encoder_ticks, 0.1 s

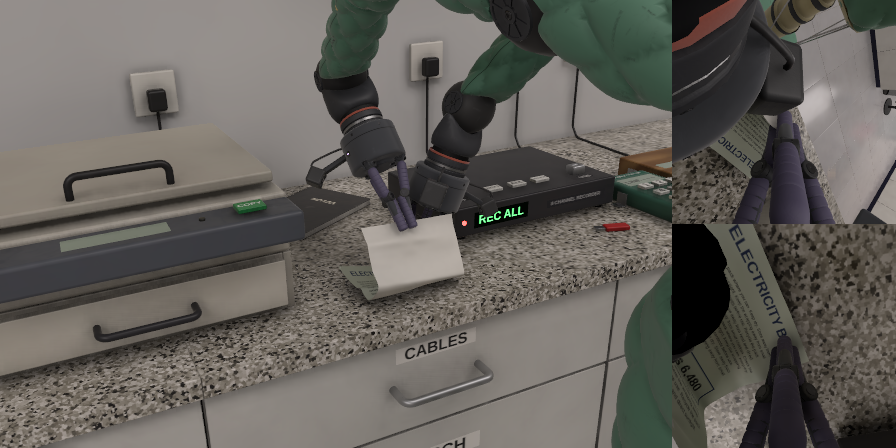R joints -17 61 19 68 2 28 -97, 592 128 14, 6 37 -93, 93 33 19, 2. L joints 3 70 -5 63 -13 92 -74, 537 167 99, -63 -8 -77, -76 -9 64, 5. Torso joints 336. Camera -223 590 454, 85 -36 -38, -40 -91 -4
1860,2744,2269,2819,2070,2365,944,2,2078,2846,1986,2764,1903,3095,1200,5,336

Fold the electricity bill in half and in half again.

1861,2750,2269,2816,2069,2365,944,0,2091,2882,1975,2711,1908,3102,1204,7,336
